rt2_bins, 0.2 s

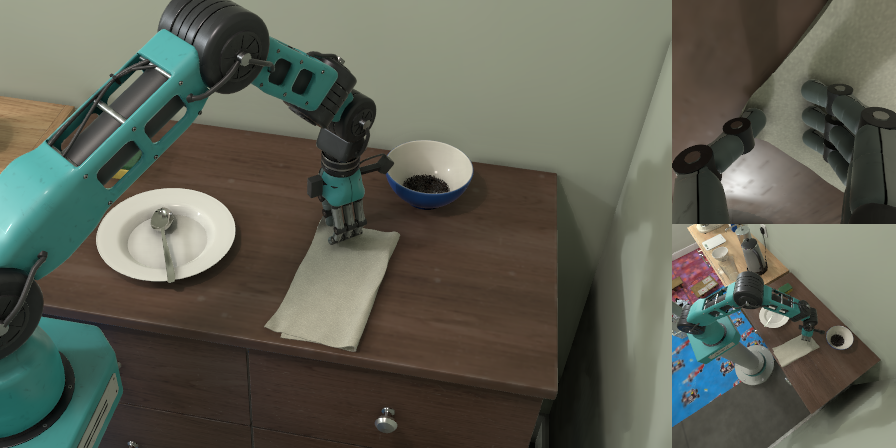R 496 -320 19, 0 1 -100, -76 -65 -1, 24, tips 0 -20 122, 19 18 123, 0 19 123, -19 19 123. Camera -541 -486 962, 74 12 -67, 19 -98 3

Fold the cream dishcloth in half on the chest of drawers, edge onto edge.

0 126 127 126 128 128 128 213 128 130 127 128 127 128 128 126 129 128 127 128
